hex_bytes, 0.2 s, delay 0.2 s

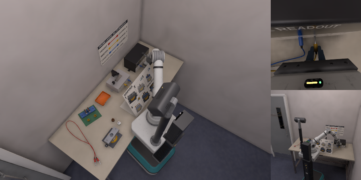R 158 1544 1265, -18 93 32, 55 -17 82, 13. Base. Camera 1592, 2 85 52, 100 -3 0

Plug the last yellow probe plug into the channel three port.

8847F882B800800800FFF800800800
